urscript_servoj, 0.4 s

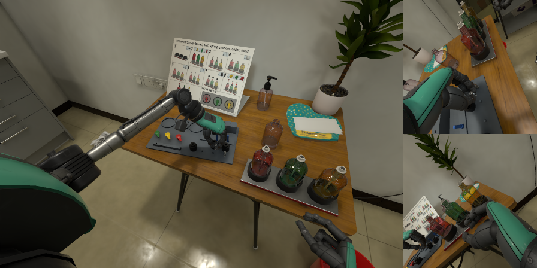R joints -23 43 -29 120 82 25 25, 376 -100 818, 53 84 -14, 84 -54 0, 15, tips 15 32 124, 23 61 125, 6 62 125, -10 40 66, -22 39 60. L joints 38 43 -30 87 79 -72 -52, 523 213 813, 1 -1 -100, -36 93 -1, 0, tips 15 -40 124, 24 -56 125, 6 -50 125, -10 -41 61, -21 -40 56. Torso joints 248. Base. Head 27 39. Camera 128 39 1303, 61 35 -71, 45 -89 -5
servoj([-0.4028, 0.7443, -0.5041, 2.0904, 1.4248, 0.4301, 0.4345]) # right
rq_move(216) # right
set_thumb([0.015, 0.032, 0.124]) # right
set_index([0.023, 0.061, 0.125]) # right
set_middle([0.006, 0.062, 0.125]) # right
set_ring([-0.010, 0.040, 0.066]) # right
set_little([-0.022, 0.039, 0.060]) # right
servoj([0.6614, 0.7438, -0.5317, 1.5206, 1.3786, -1.2612, -0.9085]) # left
rq_move(255) # left
set_thumb([0.015, -0.040, 0.124]) # left
set_index([0.024, -0.056, 0.125]) # left
set_middle([0.006, -0.050, 0.125]) # left
set_ring([-0.010, -0.041, 0.061]) # left
set_little([-0.021, -0.040, 0.056]) # left
set_torso([0.248])
set_base([0.000, 0.000, 0.0000])
set_head([0.4699, 0.6791])

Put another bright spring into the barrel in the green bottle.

rq_move(215) # right
set_thumb([0.015, 0.031, 0.124]) # right
set_ring([-0.010, 0.041, 0.066]) # right
set_little([-0.021, 0.039, 0.060]) # right
servoj([0.7092, 0.6948, -0.5198, 1.6486, 1.4052, -1.2937, -0.7908]) # left
set_thumb([0.016, -0.045, 0.123]) # left
set_index([0.023, -0.054, 0.124]) # left
